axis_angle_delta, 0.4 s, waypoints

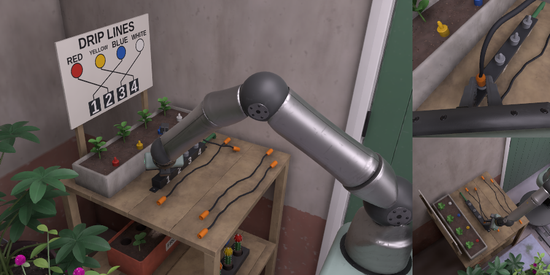R 693 -26 67, 46 -54 -70, -77 -64 0, 15. Base. Camera 41 819 790, 44 -75 -50, -86 -51 1

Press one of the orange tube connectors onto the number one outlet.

position: 0.0 0.0 0.0; gripper: 3.6
base: 0.0 0.0 0.0
